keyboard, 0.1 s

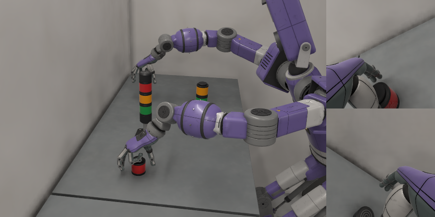R -86 616 1615, 0 100 0, -99 0 17, 92, tips 15 -6 124, 23 100 126, 6 100 125, -10 40 66. L -78 685 985, 0 100 0, 98 0 20, 92, tips 15 6 125, 24 -100 126, 6 -101 125, -10 -40 66. Base. Camera 718, 1 43 90, 100 -1 0

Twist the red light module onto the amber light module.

L> d1 w1 x3 thumb 0 -1 0 index -1 2 0 middle 0 4 0
